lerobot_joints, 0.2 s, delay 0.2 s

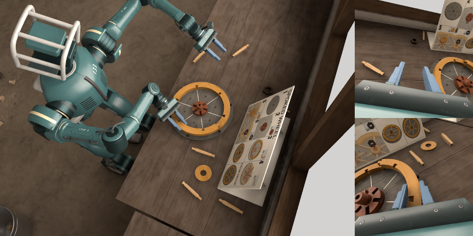R joints 97 -5 -109 93 -132 99 121, 505 42 843, 77 -28 -57, -34 -94 0, 29. L joints 124 82 -122 107 -105 38 24, 555 404 938, 81 -13 -58, -16 -99 0, 46. Torso joints 255. Base. Camera 856 -411 2081, -28 35 -90, 91 41 -12
{"right_j1.pos": 96.9, "right_j2.pos": -5.1, "right_j3.pos": -108.7, "right_j4.pos": 93.3, "right_j5.pos": -131.9, "right_j6.pos": 98.8, "right_j7.pos": 121.1, "right_grip.pos": 26, "left_j1.pos": 124.5, "left_j2.pos": 82.1, "left_j3.pos": -122.4, "left_j4.pos": 107.1, "left_j5.pos": -104.6, "left_j6.pos": 38.2, "left_j7.pos": 23.7, "left_grip.pos": 41, "t1.pos": 254.6, "forward.pos": 0.0, "left.pos": 0.0, "turn_left.pos": 0.0}

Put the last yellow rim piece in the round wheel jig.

{"right_j1.pos": 96.1, "right_j2.pos": -5.3, "right_j3.pos": -109.5, "right_j4.pos": 93.0, "right_j5.pos": -132.7, "right_j6.pos": 98.5, "right_j7.pos": 121.7, "right_grip.pos": 0, "left_j1.pos": 124.5, "left_j2.pos": 82.1, "left_j3.pos": -122.4, "left_j4.pos": 107.1, "left_j5.pos": -104.6, "left_j6.pos": 38.2, "left_j7.pos": 23.7, "left_grip.pos": 41, "t1.pos": 254.6, "forward.pos": 0.0, "left.pos": 0.0, "turn_left.pos": 0.0}
